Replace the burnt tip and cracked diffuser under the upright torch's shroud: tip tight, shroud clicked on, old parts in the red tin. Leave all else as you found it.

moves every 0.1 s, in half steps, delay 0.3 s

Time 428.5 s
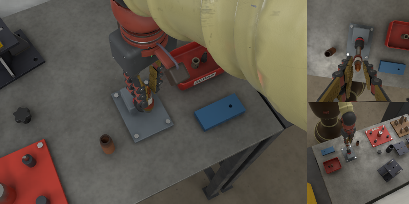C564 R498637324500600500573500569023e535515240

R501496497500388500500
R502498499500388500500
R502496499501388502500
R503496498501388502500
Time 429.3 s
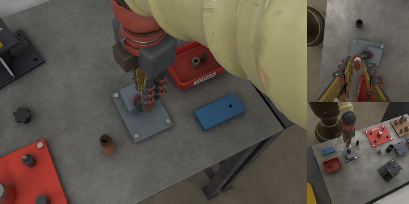C564 R497637324499600500429500570024e535515240

hold
hold
R503496498500500500484
hold
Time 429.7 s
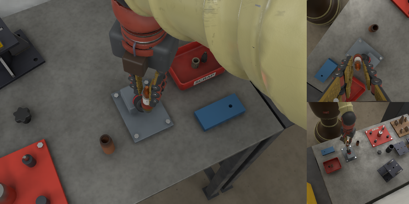C564 R498637324500600500407500536024e535515240

hold
hold
hold
hold
hold
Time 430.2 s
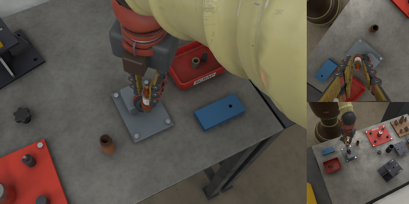C564 R498637324500600500407500536023e535516240

hold
hold
hold
hold
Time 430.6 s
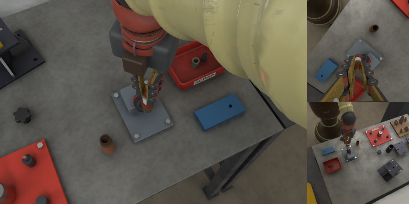C564 R498637324500600500407500536013e535516240

hold
R502496499500526500500
R502496499500568500500
R502496499500600500500
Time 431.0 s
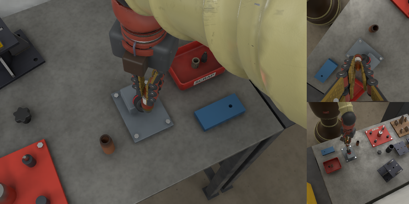C564 R498637324500600500407500536012e535516240

R502496499500610500500
R502496499500612500500
R502496499500612500500
R502496499500612500500
